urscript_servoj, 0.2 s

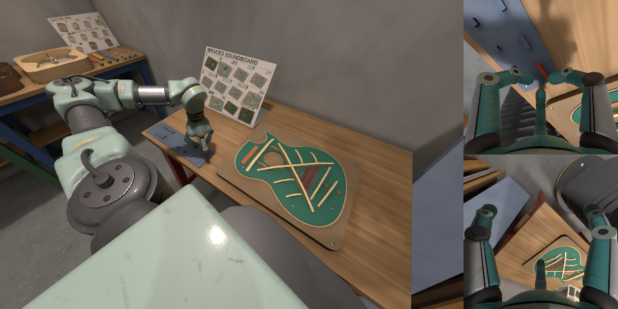R joints 122 66 -99 131 -107 119 95, 332 -299 219, 0 0 -100, -35 94 0, 142, tips 0 -82 147, 71 41 147, -71 41 147. L joints 93 92 -100 125 -126 101 9, 307 460 49, 0 0 -100, 99 14 0, 26, tips 0 22 132, 18 -10 132, -18 -10 132. Torso joints 359. Base. Head 45 50. Camera 78 55 529, 45 46 -77, 71 -71 0
servoj([2.1258, 1.1573, -1.7204, 2.2943, -1.8746, 2.0830, 1.6542]) # right
rq_move(0) # right
set_thumb([0.000, -0.082, 0.147]) # right
set_index([0.071, 0.041, 0.147]) # right
set_middle([-0.071, 0.041, 0.147]) # right
servoj([1.6195, 1.6117, -1.7514, 2.1747, -2.1916, 1.7586, 0.1630]) # left
rq_move(208) # left
set_thumb([0.000, 0.022, 0.132]) # left
set_index([0.018, -0.010, 0.132]) # left
set_middle([-0.018, -0.010, 0.132]) # left
set_torso([0.359])
set_base([0.000, 0.000, 0.0000])
set_head([0.7851, 0.8704])

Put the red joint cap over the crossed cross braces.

servoj([1.6190, 1.6100, -1.7517, 2.1734, -2.1914, 1.7579, 0.1624]) # left
rq_move(206) # left
set_thumb([0.000, 0.021, 0.132]) # left
set_index([0.019, -0.011, 0.132]) # left
set_middle([-0.019, -0.011, 0.132]) # left
set_base([0.000, 0.000, -0.0003])
